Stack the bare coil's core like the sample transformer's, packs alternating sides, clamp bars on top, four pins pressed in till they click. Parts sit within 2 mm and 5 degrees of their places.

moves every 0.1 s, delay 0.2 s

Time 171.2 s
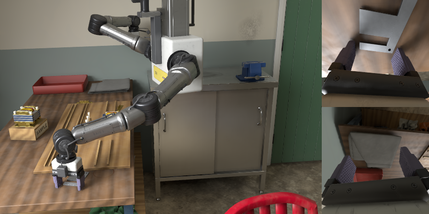C521 R449613837500600501535501406094e402564770 L413681519500600501598500480077e484620556

L501502500500500500460
L501502500500500500490
L501502500500500500490
L501502500500500500490
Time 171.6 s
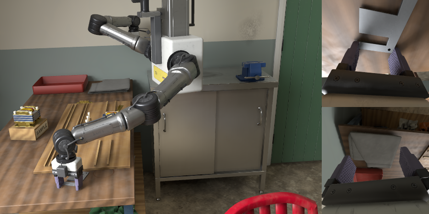C521 R449613837500600501535501406094e402564770 L413681519500600501598500480063e484620556

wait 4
L501494499
L501486500
L501476506500503500500e510486492
L501471516501507500500e517484490
L503472532501512500500e521486487
L504477546501516500500e522490488
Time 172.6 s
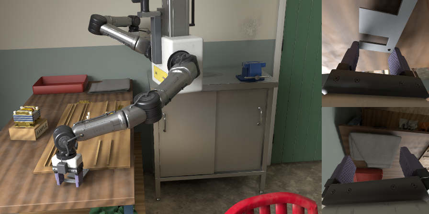C521 R449613837500600501535501406094e402564770 L413675520500600500597500477063e488615554

L504482554500519500500e520494491
L504483557501520500500e514495494
L504486557501519500500e508495496
L505488557501519499500
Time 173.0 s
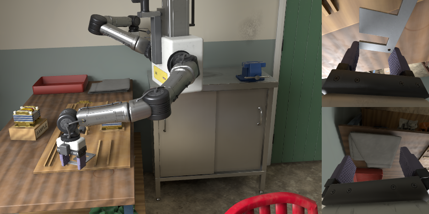C521 R449613837500600501535501406094e402564770 L415666539500600500589500455063e496612550

L504490556501519499500
L503491557501519499500
L503493558501519500500
L504495559501519500500e487499505
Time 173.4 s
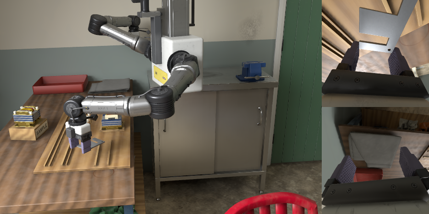C521 R449613837500600501535501406094e402564770 L416662559500600500576500435063e497611549

L505496559501519500500
L504496559500519499500
L503497560500519499500
L503498559500519500500
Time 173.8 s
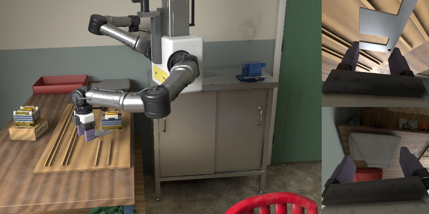C521 R449613837500600501535501406094e402564770 L417660583500600500557500418063e493611551

L504498558501519500500e473501515
L505498556501519499500
L504499553500518499500
L504502548500516500500
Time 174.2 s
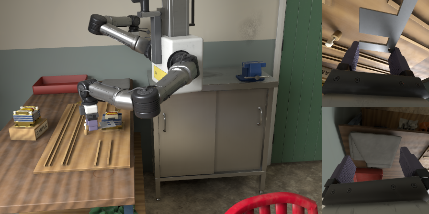C521 R449613837500600501535501406094e402564770 L419659610500600500529500404063e479613558

L504503538501511500500
L504505526501506500500
L503509515
L502512509
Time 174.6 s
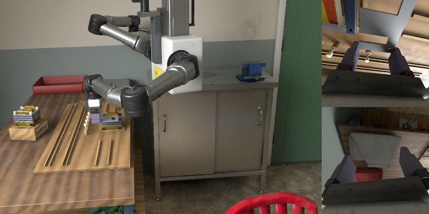C521 R449613837500600501535501406094e402564770 L420659627500600500511500401063e472614563

L501509504500500499500
hold
hold
hold
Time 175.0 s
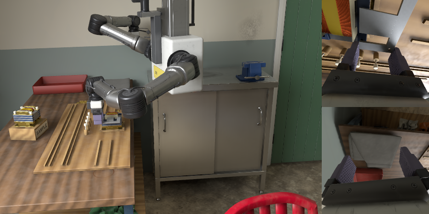C521 R449613837500600501535501406094e402564770 L421664631500600500509500400063e469617565

L501500500
L502501502
L503502503
L503502504
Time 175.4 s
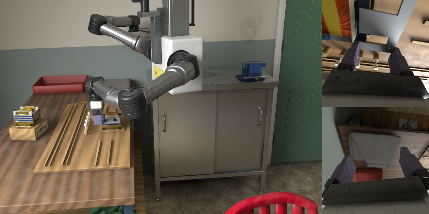C521 R449613837500600501535501406094e402564770 L421664631500600500509500400063e469617565

L501501504
L500500504
L499500504
L500500505
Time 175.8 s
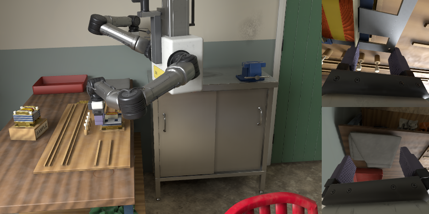C521 R449613837500600501535501406094e402564770 L422665633500600500509500400063e469618566

L500500506
L500500505
L500500505
L500499505
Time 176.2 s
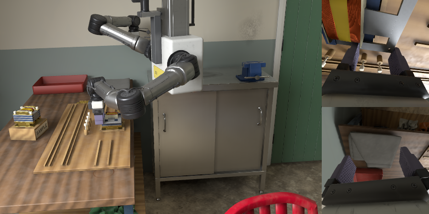C521 R449613837500600501535501406094e402564770 L421665635500600500509500400063e467618567

L500499506
L500499506
L499500505
L499500505e495497504
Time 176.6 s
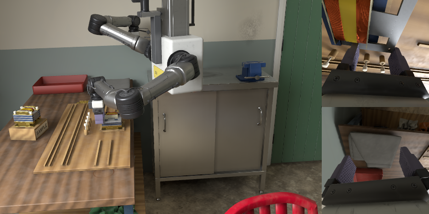C521 R449613837500600501535501406094e402564770 L421665637500600500509500400063e466619569

L499500505
L499499505
L500499505
L500499504
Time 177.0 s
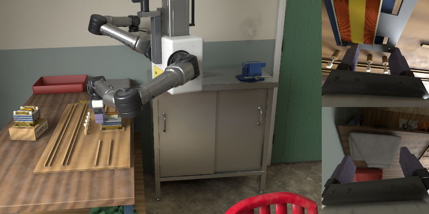C521 R449613837500600501535501406094e402564770 L421665639500600500509500400063e464618570

hold
hold
hold
L500500500500500500514
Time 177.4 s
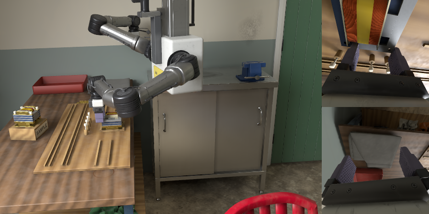C521 R449613837500600501535501406094e402564770 L421665641500600500509500400063e463618571

L500500500500500500506
hold
hold
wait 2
L500499500
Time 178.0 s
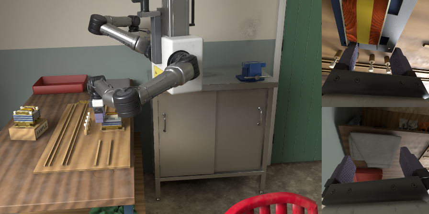C521 R449613837500600501535501406094e402564770 L421665641500600500509500400069e463618571

L500498500
L500496499
L501495499
L501496499
L500498500
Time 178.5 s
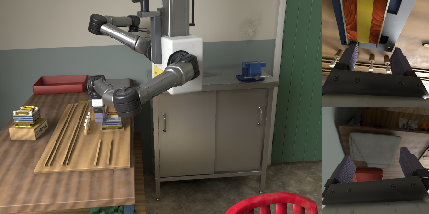C521 R449613837500600501535501406094e402564770 L421664640500600500509500400069e463618571

hold
hold
hold
L500500508500500500525
L501499515500499500500
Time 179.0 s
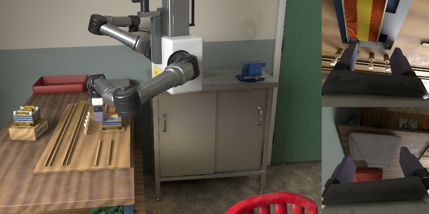C521 R449613837500600501535501406094e402564770 L421663640500600500509500400069e463617571

L510499514
L521500507
L529500502501500500500
L529499501503500500500
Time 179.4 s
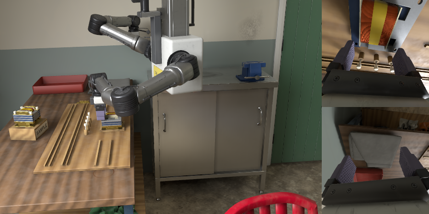C521 R449613837500600501535501406094e402564770 L423662645500600500509500400086e461618573

L520498500507500500500
L511498497509500500500
L504502496507500500500
L501505498504500500500
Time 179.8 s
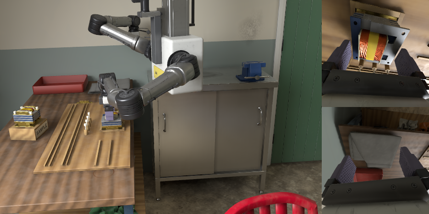C521 R449613837500600501535501406094e402564770 L433662645500600508510508401094e468620567

L499506502502500500500
L499503504
L500502505499500500500
L500501506496500500500
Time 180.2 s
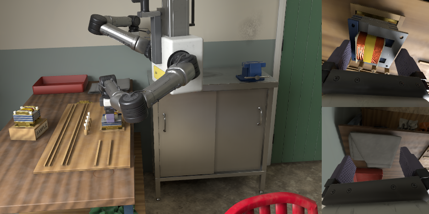C521 R449613837500600501535501406094e402564770 L433664645500599512509512401094e470622566

L500502507494500500500
L499502508493500500500
L499502506493500500500
L500502505495500499500
